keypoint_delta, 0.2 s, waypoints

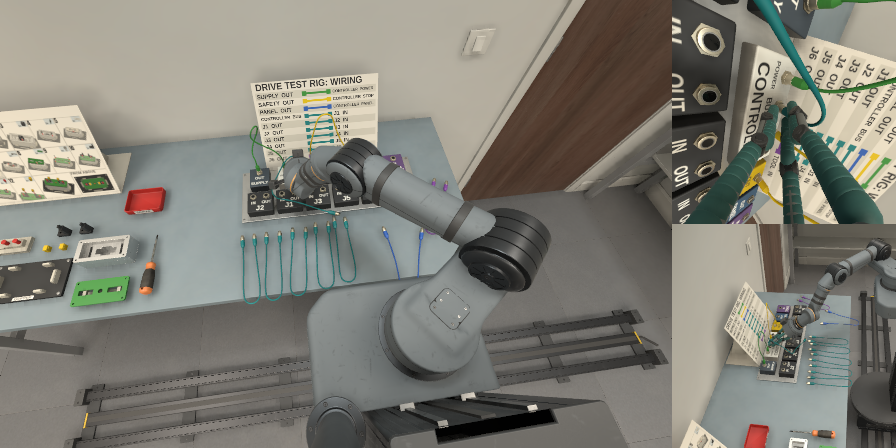R -133 831 672, -15 68 71, -89 -40 20, 17. Base. Head -8 62. Camera 901, 0 88 47, 100 0 0

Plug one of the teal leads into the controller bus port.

R499501501487496501517510495 B500500500 E499500
